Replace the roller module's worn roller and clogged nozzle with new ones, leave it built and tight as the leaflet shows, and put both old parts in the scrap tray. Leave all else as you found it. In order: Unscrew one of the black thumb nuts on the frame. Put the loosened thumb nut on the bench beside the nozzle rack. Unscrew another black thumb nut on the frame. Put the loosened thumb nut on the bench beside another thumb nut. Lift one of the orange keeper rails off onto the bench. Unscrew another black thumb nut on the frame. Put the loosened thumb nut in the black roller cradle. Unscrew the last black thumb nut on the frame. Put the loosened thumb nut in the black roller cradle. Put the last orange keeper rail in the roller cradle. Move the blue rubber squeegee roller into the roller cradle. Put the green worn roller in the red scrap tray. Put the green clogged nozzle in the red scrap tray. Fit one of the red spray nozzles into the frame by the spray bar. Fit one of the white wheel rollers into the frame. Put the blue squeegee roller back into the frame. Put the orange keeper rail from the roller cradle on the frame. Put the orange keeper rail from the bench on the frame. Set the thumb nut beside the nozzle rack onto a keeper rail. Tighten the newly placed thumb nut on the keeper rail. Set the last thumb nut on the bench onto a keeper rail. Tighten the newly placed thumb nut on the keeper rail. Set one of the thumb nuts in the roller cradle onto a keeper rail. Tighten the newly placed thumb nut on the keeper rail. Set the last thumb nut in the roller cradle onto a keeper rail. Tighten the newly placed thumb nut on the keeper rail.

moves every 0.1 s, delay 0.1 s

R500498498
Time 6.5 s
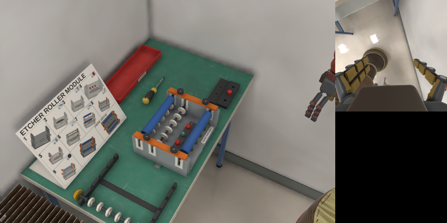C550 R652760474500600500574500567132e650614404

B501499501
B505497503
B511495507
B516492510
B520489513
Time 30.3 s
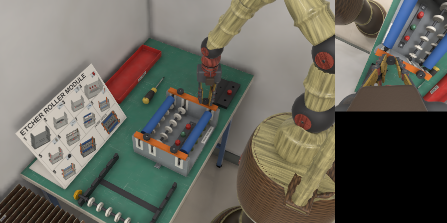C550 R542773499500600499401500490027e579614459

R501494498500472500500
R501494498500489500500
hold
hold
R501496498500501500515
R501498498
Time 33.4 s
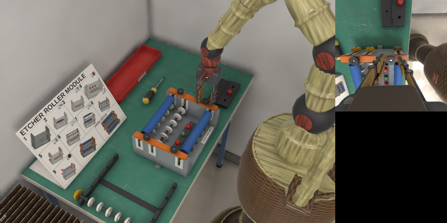C550 R542773498501600501583500444042e579614459

R501498499500553500500
R500498499500554500500
R500499500500554500500
R501499500500553500500
R501499499500549500500
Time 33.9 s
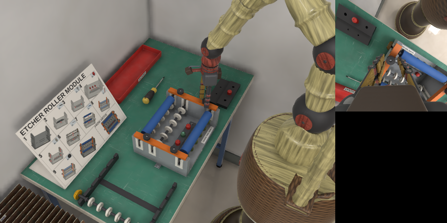C550 R542773499501600500497500400042e579614459

R501498499500531500500
R501498499501511500500
hold
R501499499500500500476
hold
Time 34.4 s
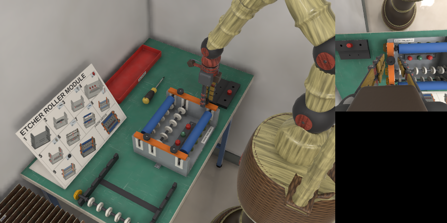C550 R542773499501600500451500413042e579614458

hold
hold
hold
hold
hold
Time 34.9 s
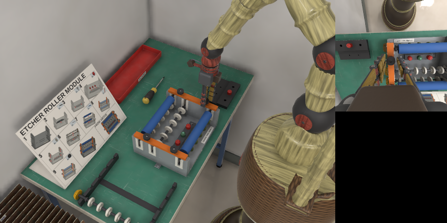C550 R542773499501600500451500413035e579614459

hold
hold
hold
hold
hold
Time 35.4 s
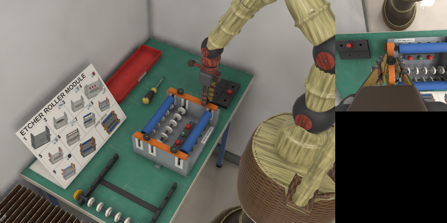C550 R542773499501600500451500413027e579614459

R500496498
R500494498500496500500
R500493498500478500500
R501493498500460500500
R501493498500451500500
R500493498499449500500
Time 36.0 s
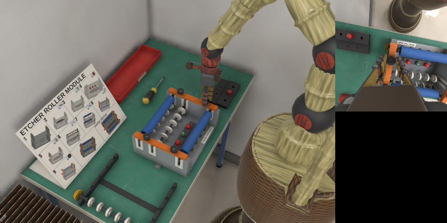C550 R542773499501600500480500402027e579614458

R500493498499448500500
R500493498500448500500
R500493498500448500500
R500493499500448500500
R500493498500449500500
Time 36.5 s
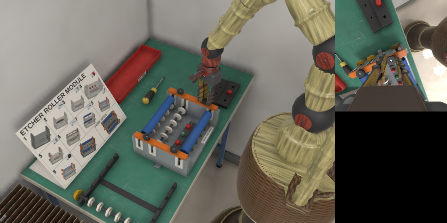C550 R542773499501600501569500427027e580614458

R500493498500452500500
R500493498500470500500
R500493498500489500500
hold
hold
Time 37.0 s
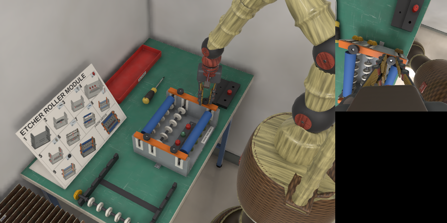C550 R543773499500600501599500484027e580614458

R500493498500478500500
R500493499500457500500
R500493499500450499500
R500494499500449499500
R500494499500448500500
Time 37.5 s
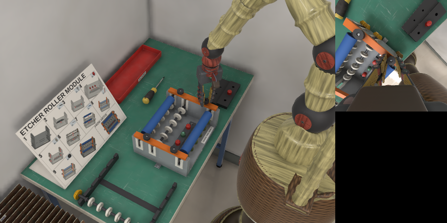C550 R543773499500600501594500533027e580614458

R500494499500448500500
R500494499500449499500
R500494499500449499500
R500494499500449500500
R500494499500452500500
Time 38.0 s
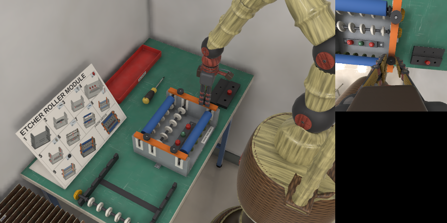C550 R543773499499600500527500596027e580614458

R500494499500470500500
R500494498500489500500
hold
hold
R500494498500480500500
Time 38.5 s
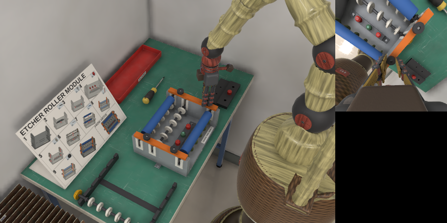C550 R543773499499600500481500598027e579614458

R500494498500459500500
R500494499500452500500
R500494499500452500500
R500494498500451500500
R500494498500451500500
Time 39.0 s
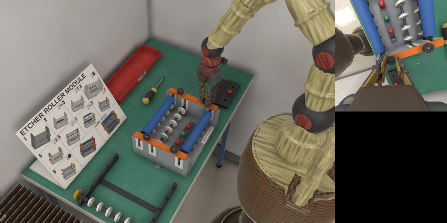C550 R543772499500600500425500566027e579614458

R500494498500451500500
R500494498500452500500
R500494498500452500500
R500494498500455500500
R500494498500471500500
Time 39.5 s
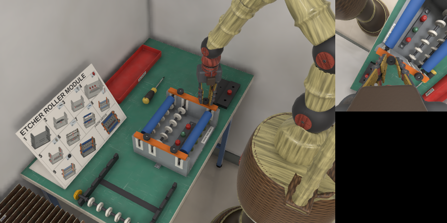C550 R542772499500600500402500481027e579614458

hold
hold
hold
R500496498499500501515
R500498498
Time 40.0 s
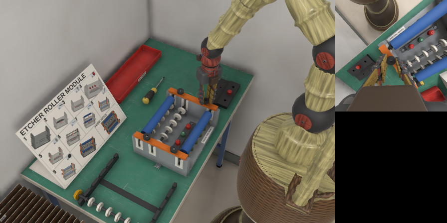C550 R542772499501600500410501456027e579614458

hold
R500498498500504500500
R500498498500523500500
R501499499500543500500
R501499499500552500500
